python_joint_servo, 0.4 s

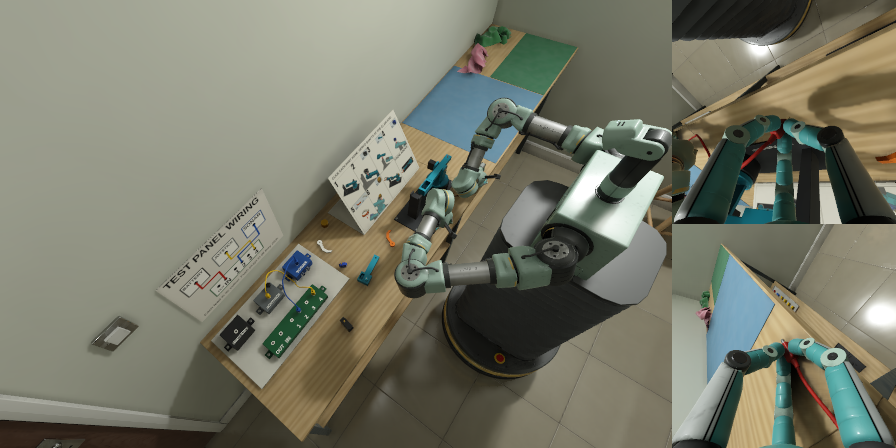R joints 90 7 -133 104 -145 134 137, 410 -236 840, 4 -85 -53, -2 53 -85, 9, tips 0 -8 147, 13 7 148, -12 6 149. L joints 73 44 -82 125 -129 95 146, 403 122 882, 3 -26 -97, -8 96 -26, 8, tips 0 8 147, 12 -6 149, -14 -7 149. Torso joints 351. Base. Camera 151 836 2069, 41 -34 -85, -76 -65 -10
right.servo_j([1.578, 0.126, -2.329, 1.811, -2.528, 2.340, 2.389])
right.gripper.move(0.009)
right.move_thumb(0.000, -0.008, 0.147)
right.move_index(0.013, 0.007, 0.148)
right.move_middle(-0.012, 0.006, 0.149)
left.servo_j([1.281, 0.769, -1.423, 2.181, -2.256, 1.657, 2.546])
left.gripper.move(0.008)
left.move_thumb(0.000, 0.008, 0.147)
left.move_index(0.012, -0.006, 0.149)
left.move_middle(-0.014, -0.007, 0.149)
torso.move(0.351)
base.move(0.000, 0.000, 0.000)

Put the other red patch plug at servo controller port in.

right.servo_j([1.650, 0.223, -2.205, 1.927, -2.490, 2.310, 2.395])
right.gripper.move(0.000)
right.move_index(0.009, 0.006, 0.147)
right.move_middle(-0.007, 0.005, 0.147)
left.servo_j([1.287, 0.791, -1.376, 2.204, -2.222, 1.653, 2.568])
left.gripper.move(0.000)
left.move_index(0.007, -0.006, 0.147)
left.move_middle(-0.009, -0.007, 0.148)
